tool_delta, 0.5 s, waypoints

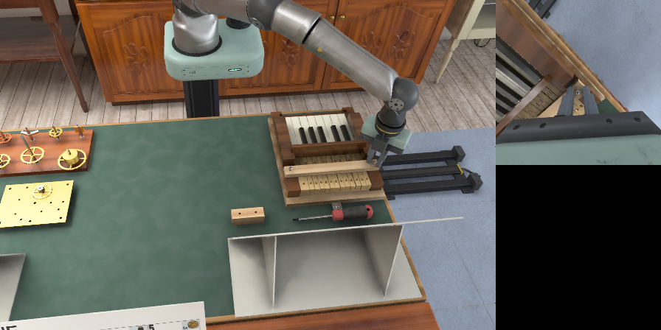R 354 818 714, 0 100 1, 85 0 -52, 16. Base. Camera 891, 2 76 65, 100 -2 0

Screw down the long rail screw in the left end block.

R500500500501500423484
